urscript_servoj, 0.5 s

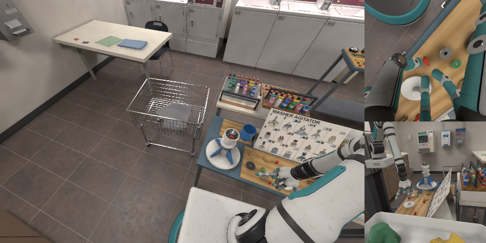R joints 40 43 119 18 25 -39, 396 -238 782, 1 16 -99, 96 -29 -4, 28, tips 0 -22 146, 113 -37 129, 13 18 147, -13 18 146, -112 -37 129. Torso joints 705. Base. Camera 14 206 1645, 59 17 -79, 28 -96 0
servoj([0.6943, 0.7538, 2.0709, 0.3108, 0.4299, -0.6831])
rq_move(210)
set_thumb([0.000, -0.022, 0.146])
set_index([0.113, -0.037, 0.129])
set_middle([0.013, 0.018, 0.147])
set_ring([-0.013, 0.018, 0.146])
set_little([-0.112, -0.037, 0.129])
set_torso([0.705])
set_base([0.000, 0.000, 0.0000])

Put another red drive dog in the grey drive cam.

servoj([0.6763, 0.8315, 2.0456, 0.3327, 0.3774, -0.7227])
set_middle([0.013, 0.017, 0.147])
set_ring([-0.012, 0.018, 0.146])
set_little([-0.113, -0.037, 0.129])
set_base([0.000, 0.000, 0.0004])
